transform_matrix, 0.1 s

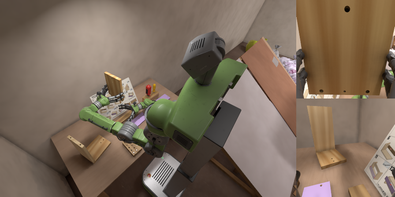R 542 56 155, 32 95 -3, 95 -32 0, 126, tips 18 -90 136, 18 90 136, -18 90 136, -18 -90 136. L 571 73 436, 10 -99 2, -99 -10 1, 126, tips 18 75 145, 18 -76 145, -18 -76 145, -18 75 145. Base. Camera -72 484 1158, 42 -53 -74, -76 -65 3
right matrix: 0.008 0.949 0.316 0.542 0.032 -0.316 0.948 0.056 0.999 0.003 -0.033 0.155; gripper: 0.126; thumb: 0.018 -0.090 0.136; index: 0.018 0.090 0.136; middle: -0.018 0.090 0.136; ring: -0.018 -0.090 0.136
left matrix: 0.011 -0.995 0.103 0.571 0.019 -0.102 -0.995 0.073 1.000 0.013 0.018 0.436; gripper: 0.126; thumb: 0.018 0.075 0.145; index: 0.018 -0.076 0.145; middle: -0.018 -0.076 0.145; ring: -0.018 0.075 0.145
base: 0.000 0.000 0.000

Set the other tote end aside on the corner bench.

right matrix: 0.008 0.949 0.316 0.543 0.032 -0.316 0.948 0.055 0.999 0.002 -0.033 0.154; ring: -0.018 -0.091 0.136
left matrix: 0.000 -0.994 0.111 0.565 0.007 -0.111 -0.994 0.075 1.000 0.000 0.007 0.413; gripper: 0.120; thumb: 0.018 0.044 0.151; index: 0.018 -0.035 0.152; middle: -0.018 -0.036 0.152; ring: -0.018 0.029 0.152
